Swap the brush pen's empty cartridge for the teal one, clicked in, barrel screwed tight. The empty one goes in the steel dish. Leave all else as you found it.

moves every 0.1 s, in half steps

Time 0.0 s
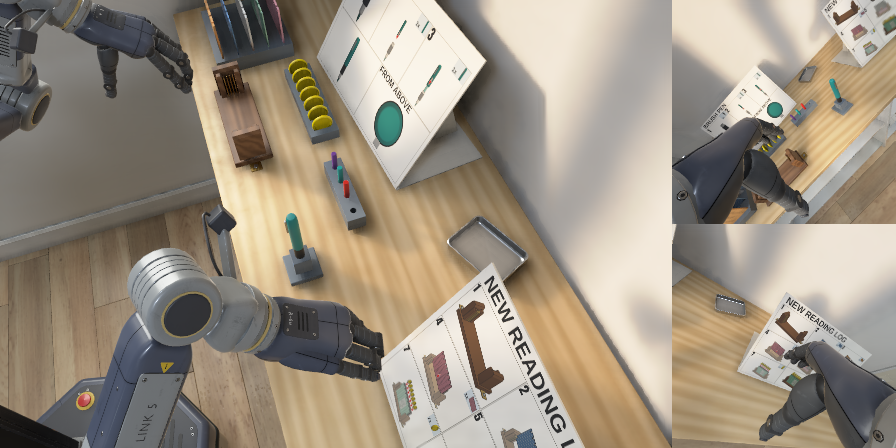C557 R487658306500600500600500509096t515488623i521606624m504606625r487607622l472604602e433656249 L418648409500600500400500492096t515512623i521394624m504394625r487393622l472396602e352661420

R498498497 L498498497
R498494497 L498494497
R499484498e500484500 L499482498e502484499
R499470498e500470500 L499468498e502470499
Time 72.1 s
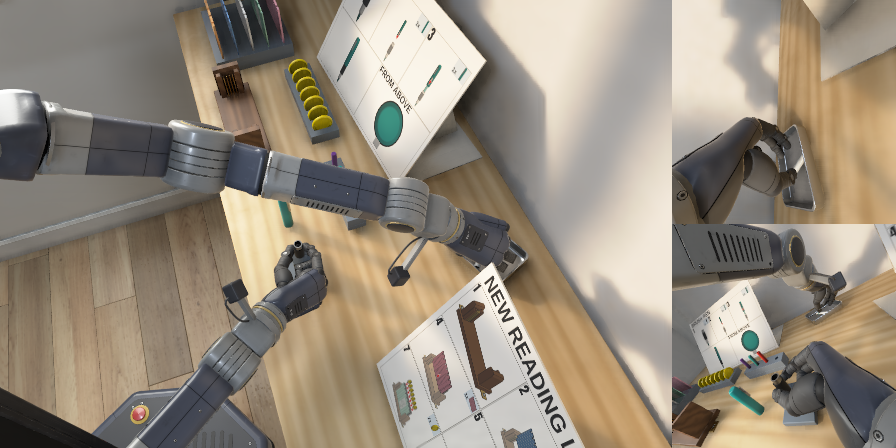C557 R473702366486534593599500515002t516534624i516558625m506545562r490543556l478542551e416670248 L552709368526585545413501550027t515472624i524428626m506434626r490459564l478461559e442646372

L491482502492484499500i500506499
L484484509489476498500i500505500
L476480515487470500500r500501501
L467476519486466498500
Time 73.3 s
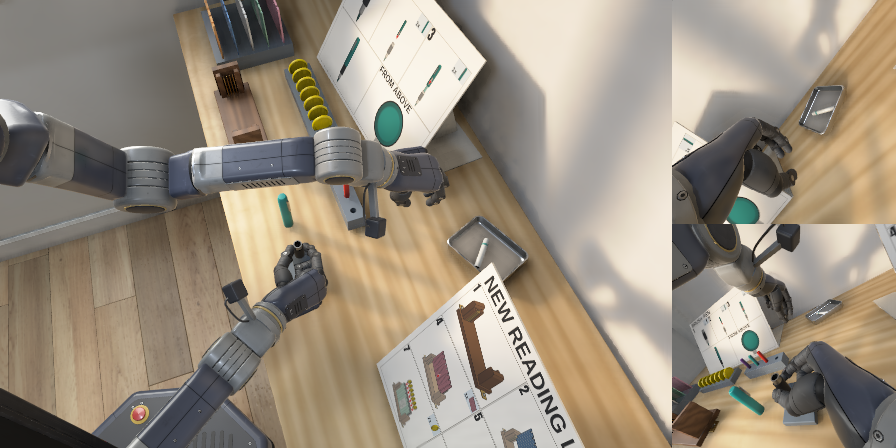C557 R473702366486534593599500515002t516534624i516558625m506545562r490543556l478542551e416670248 L521694387505597524403510479024t515473624i524434626m506434626r490460566l478461559e418661374

L428478548484466499500
L427482549486466501500
L423490547486466501500
L422496545484468499500
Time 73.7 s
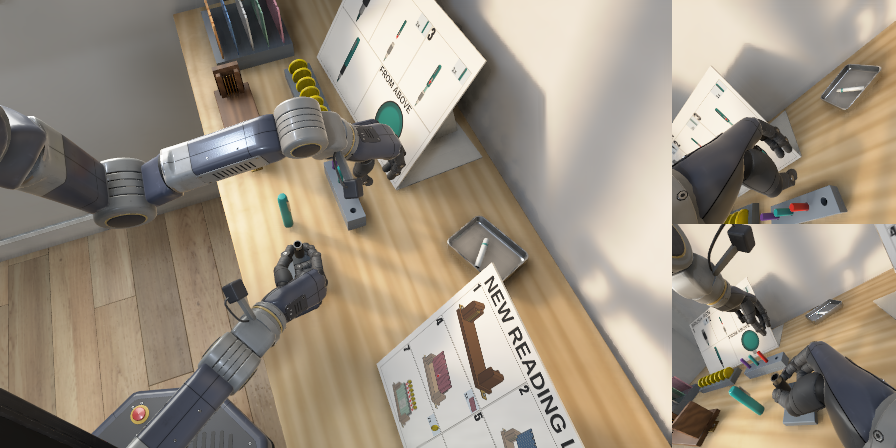C557 R473702366486534593599500515002t516534624i516558625m506545562r490543556l478542551e416670248 L505691398501599513412507453024t515473624i524434626m506434626r490460566l478461559e408666371

L424504546484468499500
L432510546486468501500
L445514536488474501500
L459516525490480500500
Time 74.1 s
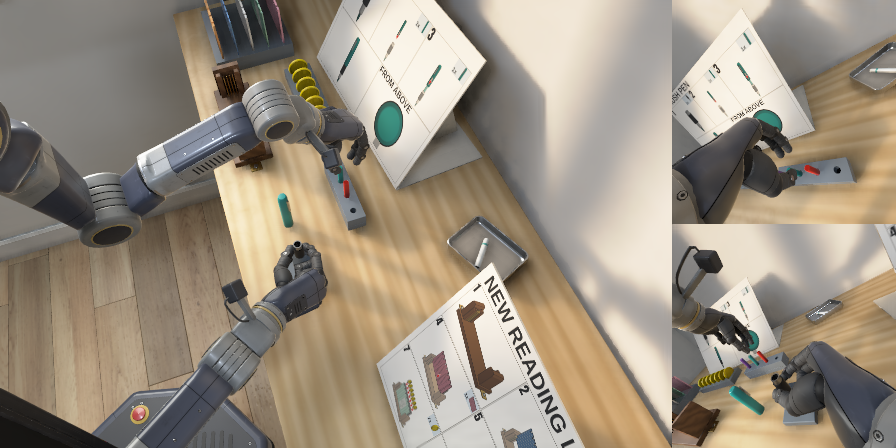C557 R473702366486534593599500515002t516534624i516558625m506545562r490543556l478542551e416670248 L491694407500600502424501435024t515473624i524434626m506434626r490460566l478461559e401669365

L475512516494486499500
L488508507497494500500
L496504501500498500500
hold
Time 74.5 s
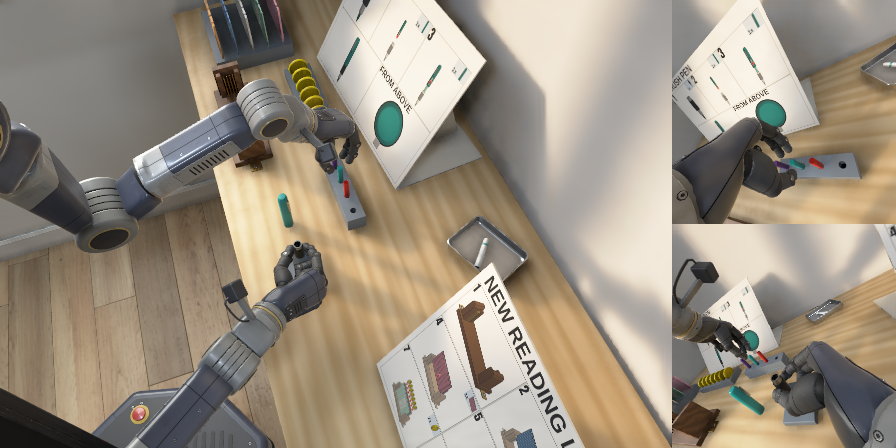C557 R473702366486534593599500515002t516534624i516558625m506545562r490543556l478542551e416670248 L489696408500600500428500431024t515473624i524434626m506434626r490460566l478461559e400669364

L499498498
hold
L499498498
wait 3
L498508497
L499520496
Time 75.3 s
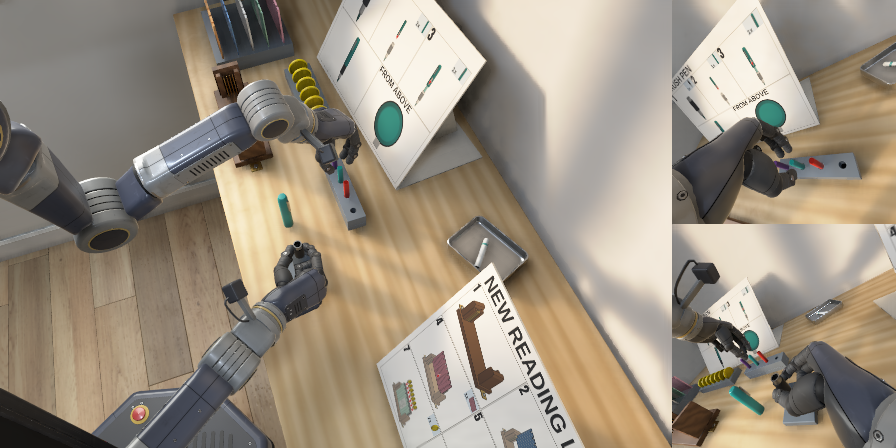C557 R473702366486534593599500515002t516534624i516558625m506545562r490543556l478542551e416670248 L489697408500600500427500431024t515473624i524434626m506434626r490460566l478461559e400669363

L500526497
L500526497
L499520498
L499512498
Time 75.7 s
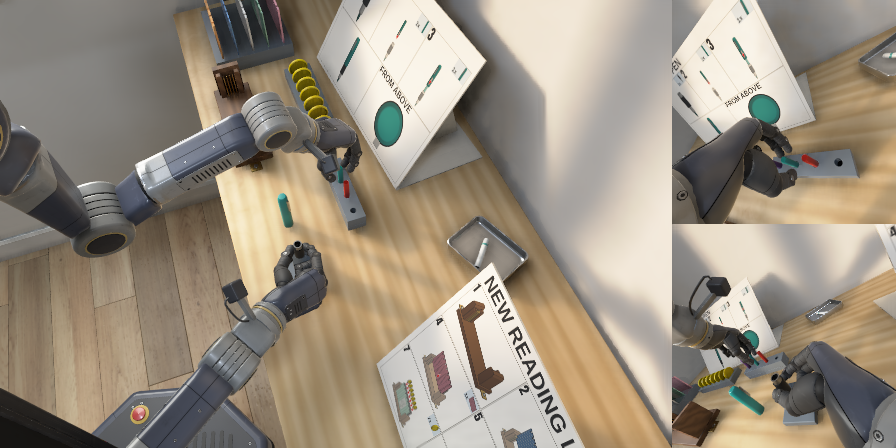C557 R473702366486534593599500515002t516534624i516558625m506545562r490543556l478542551e416670248 L489703408500600500427500431024t515473624i524434626m506434626r490460566l478461559e399670362

hold
hold
Lt500497501i500505500m500505500
Li500506500m500506500
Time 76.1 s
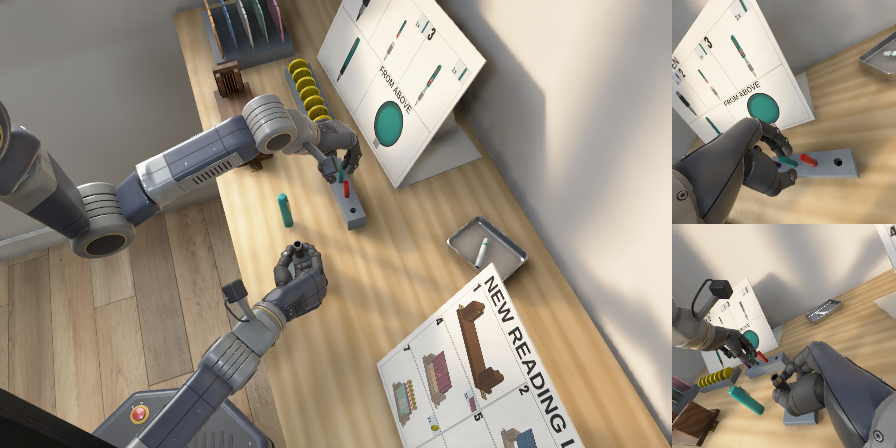C557 R473702366486534593599500515002t516534624i516558625m506545562r490543556l478542551e416670248 L489703408500600500428500431021t515472625i524436626m506436626r490460566l478461559e399670362

Lt500495500i500506500m500506500
Lt500494500i500506500m500506500
Lt500494500i500506500m500506500
Lt500495500i500506500m500506500
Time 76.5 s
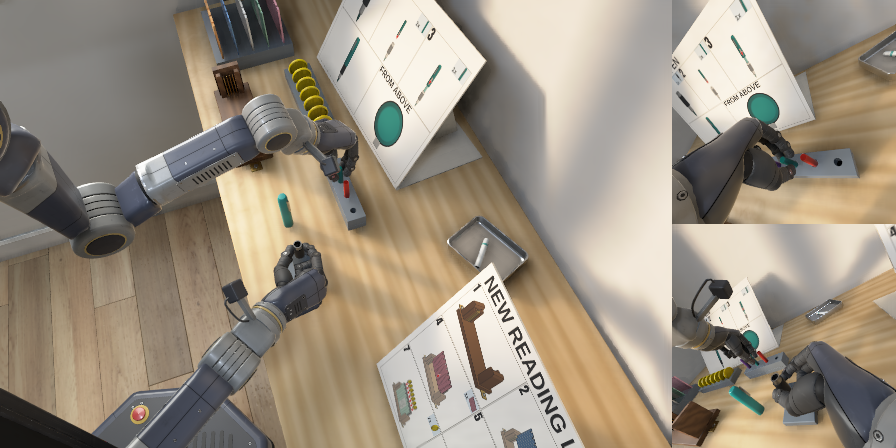C557 R473702366486534593599500515002t516534624i516558625m506545562r490543556l478542551e416670248 L489703408500600500428500431007t516465625i524444626m506444626r490460566l478461559e399670362

Lt500494499i500507499m500506499
Lt500497499i499504499m500503499
Lt500494498m500502498r500500499
Lt500490496i498503498m499504497r500500497l501500497
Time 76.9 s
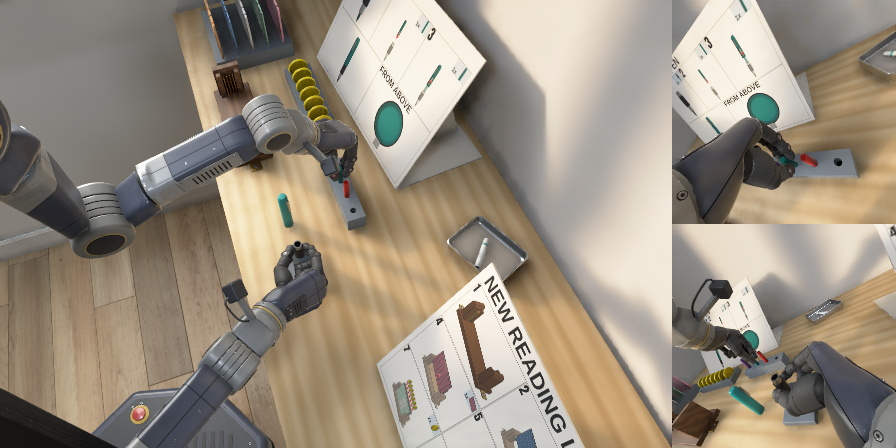C557 R473702366486534593599500515002t516534624i516558625m506545562r490543556l478542551e416670248 L489703408500600500428500431003t515464625i524447626m507446625r490460566l478461559e399670362

hold
Lt500491497i499504498r500500497
Lr500500497l501499498
Li499505499m500504499l501499498
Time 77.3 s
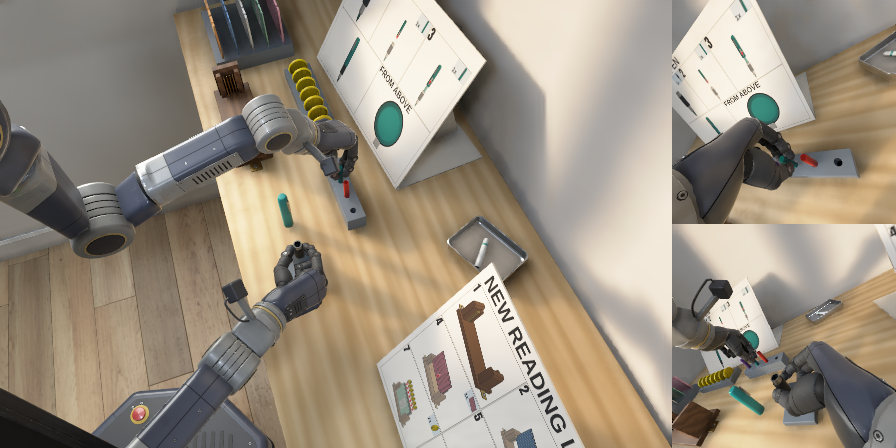C557 R473702366486534593599500515002t516534624i516558625m506545562r490543556l478542551e416670248 L489703408500600500428500431001t515462624i524447625m506446625r490460562l479460556e399670362

Lr500500497l500500498
Lr500499497l500500498
L498488497
L498478497r500499497l500499498
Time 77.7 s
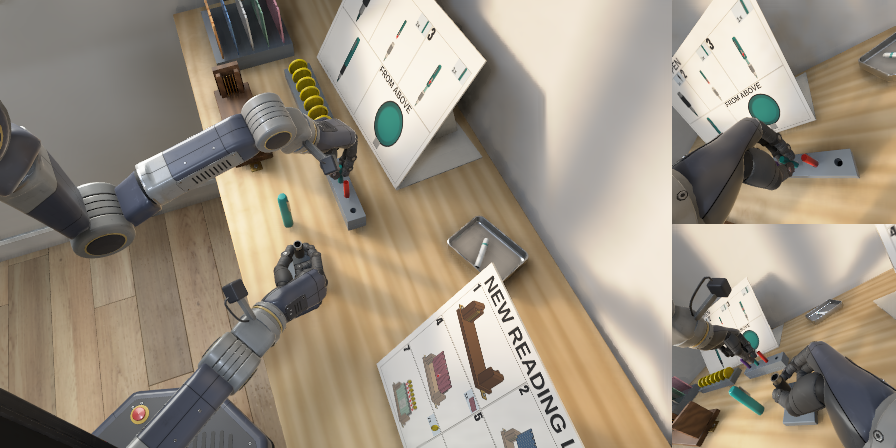C557 R473702366486534593599500515002t516534624i516558625m506545562r490543556l478542551e416670248 L489702408500600500428500431001t515462624i524447626m506446626r490459559l479460553e399670362

L499468498
L499458498e507494522
L499438496t500492498r500499499l500499499
L498424491498498501500
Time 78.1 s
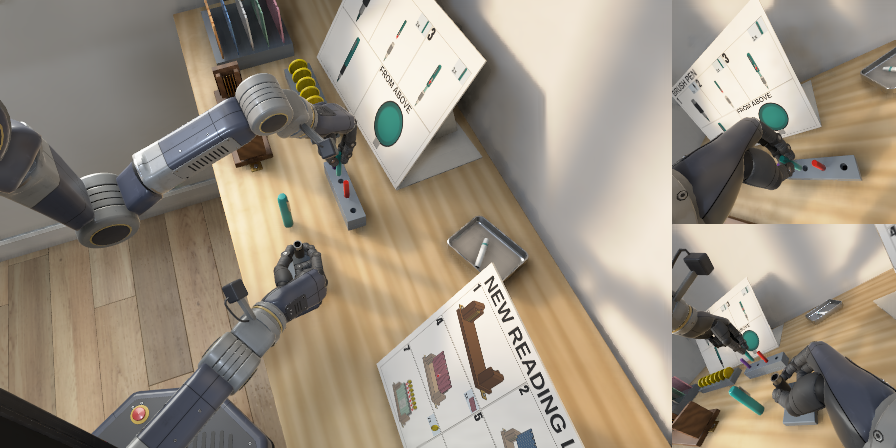C557 R473702366486534593599500515002t516534624i516558625m506545562r490543556l478542551e416670248 L489691408500600500428500431001t515462624i524447626m506446626r490459557l478459551e400669365

L494430475501494502500
L486444458503492500500r500499499
L476464438503488500500
L468480419503482500500
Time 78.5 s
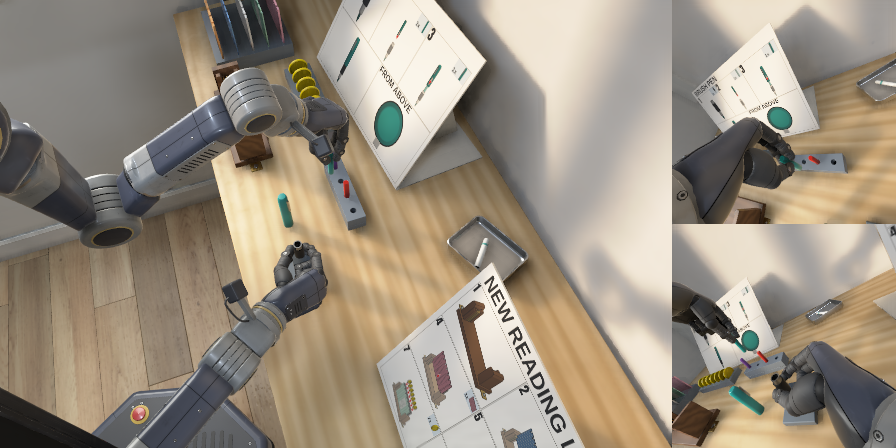C557 R473702366486534593599500515002t516534624i516558625m506545562r490543556l478542551e416670248 L486680398500600502433502425001t515462624i524447626m506446626r490458556l478458551e402669365

L463490406503480500500
L461494397504480502500
L461498397504478502500
L463500406504478502500
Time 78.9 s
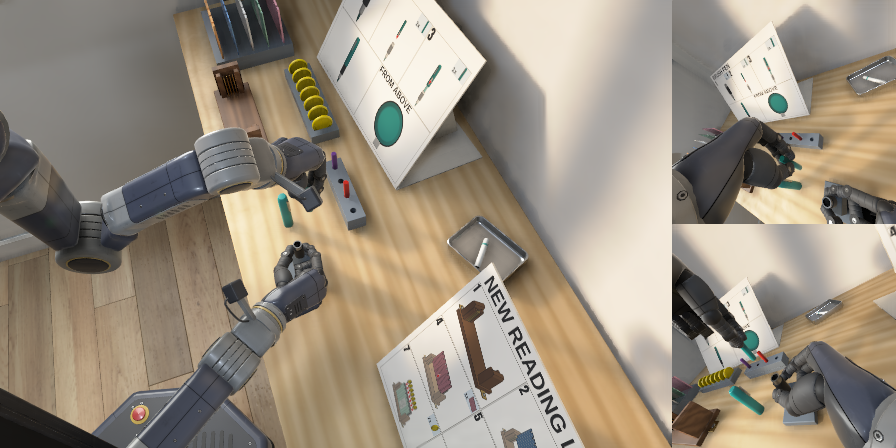C557 R473702366486534593599500515002t516534624i516558625m506545562r490543556l478542551e416670248 L477679376500600505447504416001t515462624i524447626m506446626r490458556l478458551e398671355

L469500421504484502500
L476502438503488500500
L485510459501492502500
L491514477501496502500
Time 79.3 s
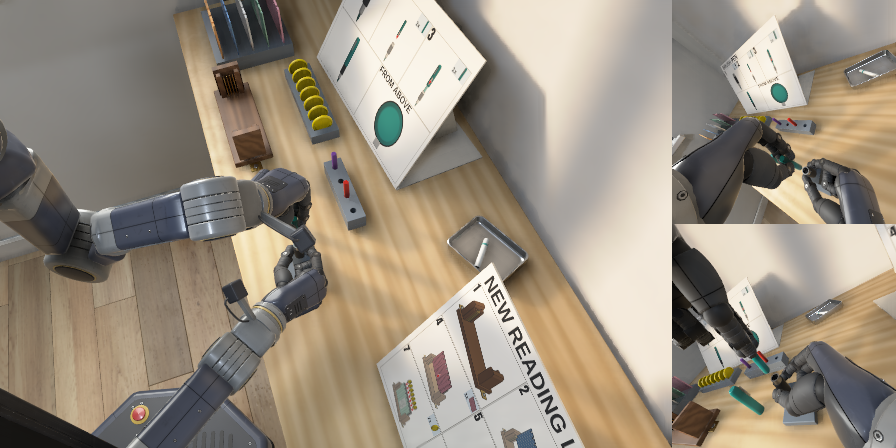C557 R473702366486534593599500515002t516534624i516558625m506545562r490543556l478542551e416670248 L473681365499600507454505412001t515462624i524447626m506446626r490458556l478458551e396672352

L494514489
L495510494
L498506497
hold
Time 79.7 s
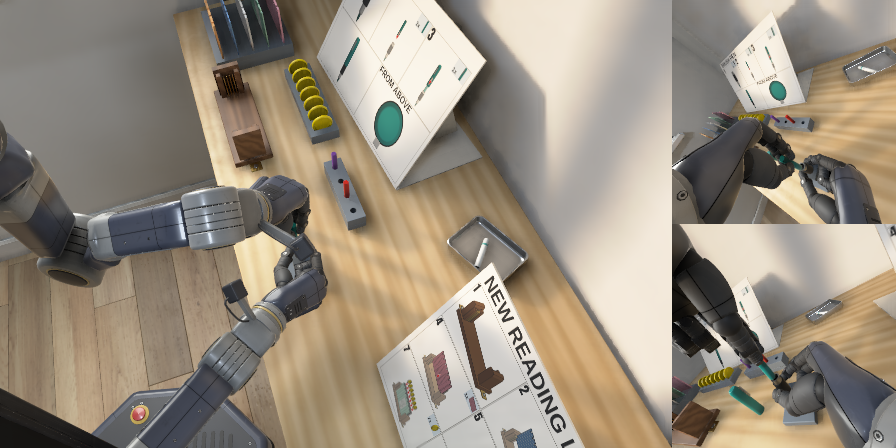C557 R473702366486534593599500515002t516534624i516558625m506545562r490543556l478542551e416670248 L472683364498600507454505411001t515462624i524447626m506446626r490458556l478458551e394672350

hold
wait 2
L499496498500500497500
L500496497
L500498497500500497500
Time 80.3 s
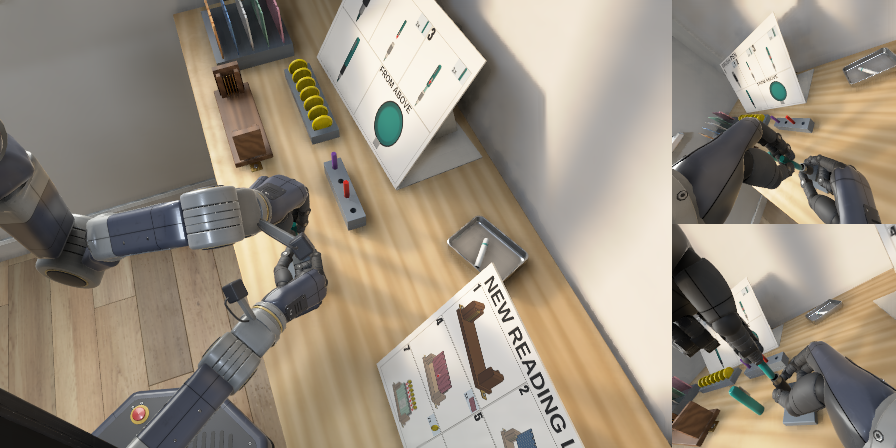C557 R473702366486534593599500515002t516534624i516558625m506545562r490543556l478542551e416670248 L472682364500600507454506411001t515462624i524447626m506446626r490458556l478458551e394672350

L500498497
hold
hold
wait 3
L499500496502500499500
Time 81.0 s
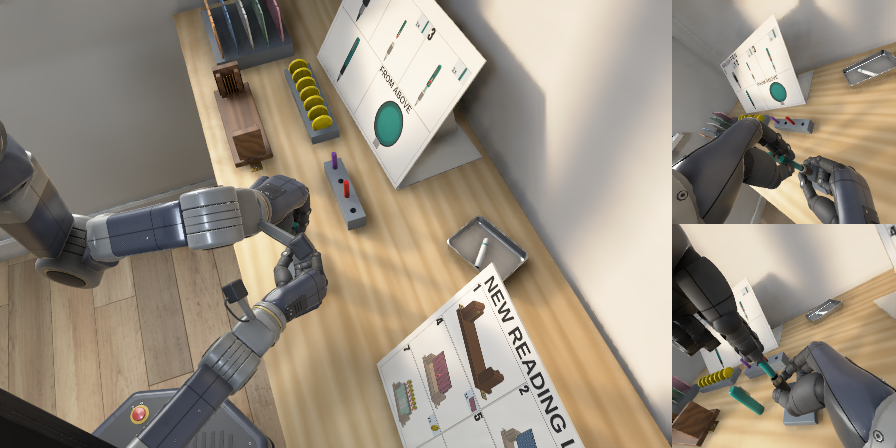C557 R473702366486534593599500515002t516534624i516558625m506545562r490543556l478542551e416670248 L473682364500600507454506411001t515462624i524447626m506446626r490458556l478458551e393672350

L499502496
L499504498502500499500
L497506500
L499506498
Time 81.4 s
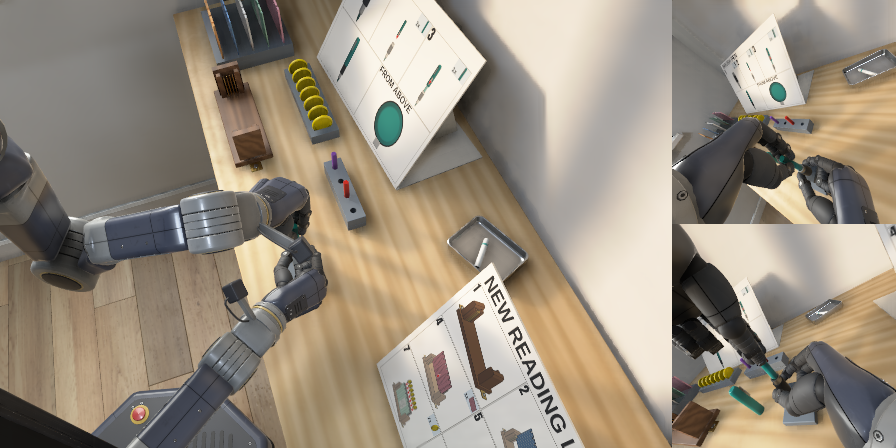C557 R473702366486534593599500515002t516534624i516558625m506545562r490543556l478542551e416670248 L473684364501600508454507412001t515462624i524447626m506446626r490458556l478458551e392672348

L499508498
L497508500
L496508498
L498506497
